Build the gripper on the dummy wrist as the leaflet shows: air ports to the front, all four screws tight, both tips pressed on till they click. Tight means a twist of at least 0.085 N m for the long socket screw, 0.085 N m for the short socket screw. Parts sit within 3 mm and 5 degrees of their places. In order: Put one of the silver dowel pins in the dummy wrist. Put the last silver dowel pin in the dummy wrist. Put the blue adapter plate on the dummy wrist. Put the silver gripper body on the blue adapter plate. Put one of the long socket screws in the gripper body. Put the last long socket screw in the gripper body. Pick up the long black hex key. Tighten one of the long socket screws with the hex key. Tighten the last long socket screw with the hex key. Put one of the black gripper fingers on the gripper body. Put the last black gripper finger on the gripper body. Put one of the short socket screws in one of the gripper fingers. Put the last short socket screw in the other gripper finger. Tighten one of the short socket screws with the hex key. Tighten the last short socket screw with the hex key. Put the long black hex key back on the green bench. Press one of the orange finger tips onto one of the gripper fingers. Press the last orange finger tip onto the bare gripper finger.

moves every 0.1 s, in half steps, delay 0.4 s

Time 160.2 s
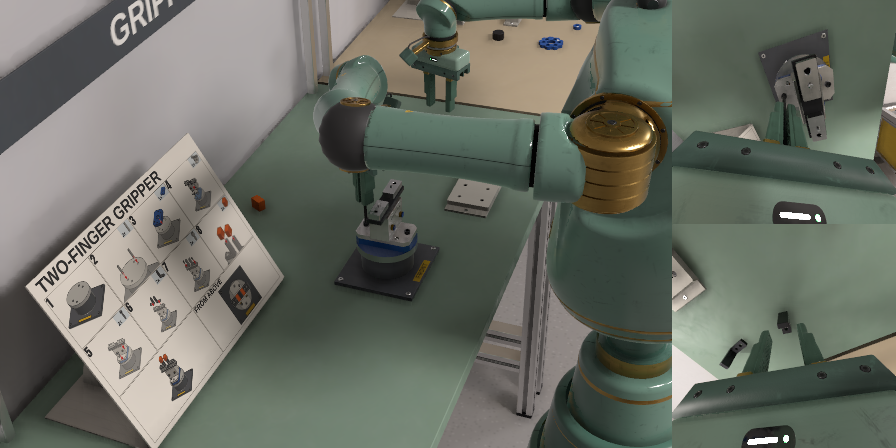C535 R536752699500600500421500562036e608691687 L499737595501600500553499415005e497664525

L500500498500616502500
L500502498500616500500
L498502498500618500500
L500500498500608500500
L500496498500564502500
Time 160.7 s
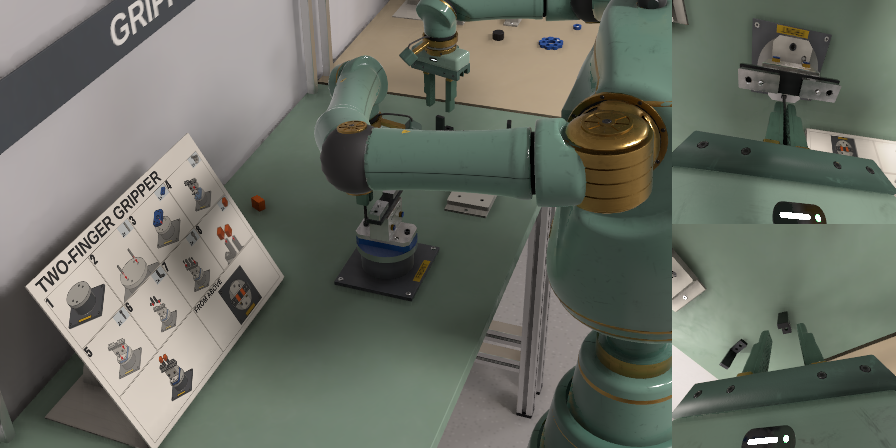C535 R536752699500600500421500562036e608691687 L499737595501600500447500415005e497672523

L500490500500512500500
L498488500500470500500
L500492500500442502500
L502498500500416500500
L502498500500394500500e496468503
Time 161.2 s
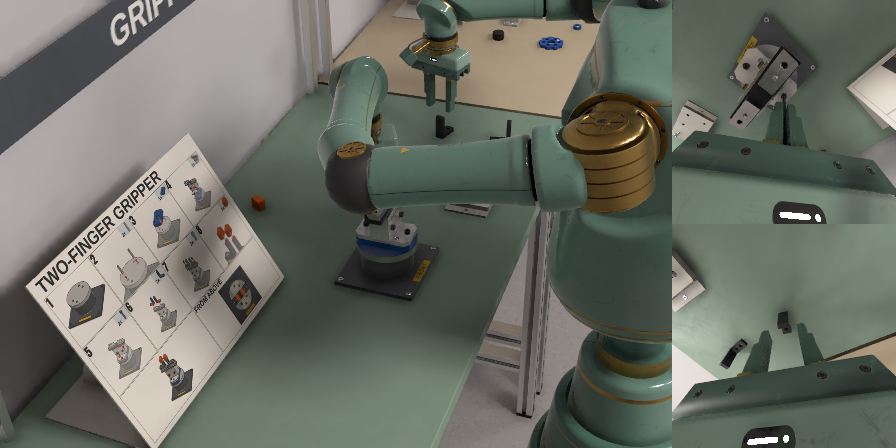C535 R536752699500600500421500562036e608691687 L499737595501600501400501493005e498678522

L502498500500386500500
L502498500500384500500
L502498498500384498500
L500498498500382498500
L500498500500382500500
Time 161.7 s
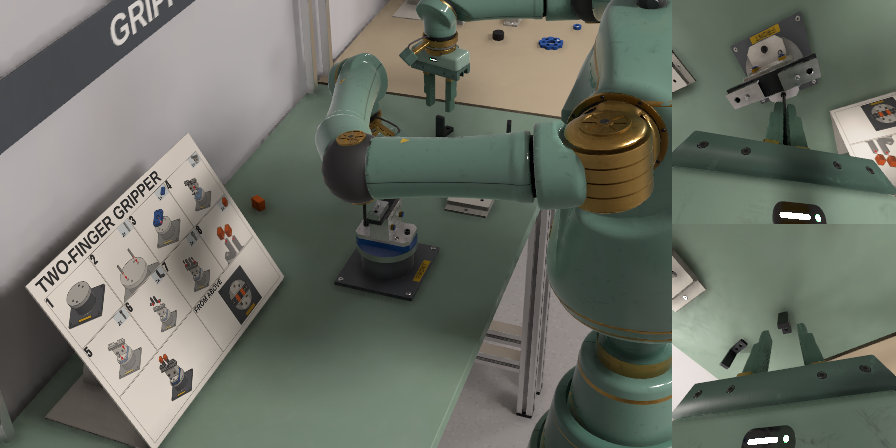C535 R536752699500600500421500562036e608690687 L499735595500600500423500436005e497673523

L502498500500384500500e502464510
L502498500500384500500
L500498500500382500500
L500498500500382498500
L502498498500384498500
